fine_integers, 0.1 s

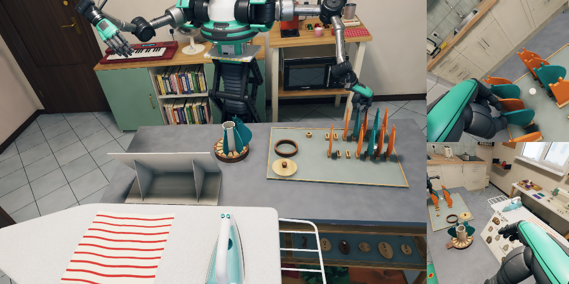R 533 -213 1337, -34 26 -90, 59 81 1, 96, tips 15 -12 123, 21 106 124, 4 106 125, -13 107 122, -28 104 102. L 183 711 960, -1 -1 -100, 26 -96 1, 5, tips 15 -33 125, 16 -61 125, 7 -43 74, -10 -40 66, -21 -39 60. Base. Camera 1414 710 1764, -65 -42 -63, -45 88 -13
53311,-21296,133722,-8418,-25840,-2000,9600,1496,-1201,12307,2109,10569,12422,398,10622,12529,-1252,10672,12162,-2813,10438,10221,18270,71076,96025,31059,4176,-141,454,1497,-3269,12459,1572,-6118,12510,669,-4328,7450,-965,-4013,6570,-2111,-3861,5997,0,0,0

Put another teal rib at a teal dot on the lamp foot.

53310,-21292,133857,-8417,-25849,-2009,9600,1493,-1193,12310,2113,10562,12425,394,10616,12531,-1256,10666,12164,-2815,10434,10224,18285,71088,94989,31068,4173,-114,461,1569,-3189,12378,1565,-6147,12513,667,-4321,7450,-968,-4020,6568,-2088,-3854,6003,5,-4,0
